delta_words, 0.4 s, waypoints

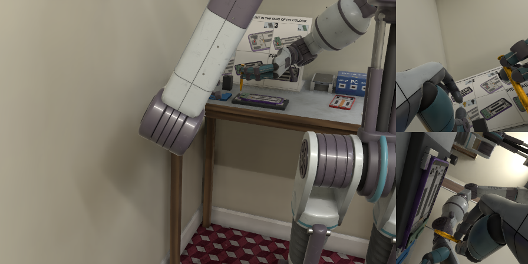R 173 325 1394, -99 16 0, 0 -2 -100, 1, tips 20 45 153, 33 66 155, 9 68 155. L 85 350 1492, 44 36 82, 4 91 -42, 3, tips 24 -41 133, 27 -75 135, 9 -54 93. Base. Camera 1254, 1 37 93, 100 -3 0

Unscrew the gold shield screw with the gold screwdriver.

R left 2 down 1 tipaway 0 close 1t504511496i499494497m500495497 L right 0 tipleft 1t500500500i500500500m500500499
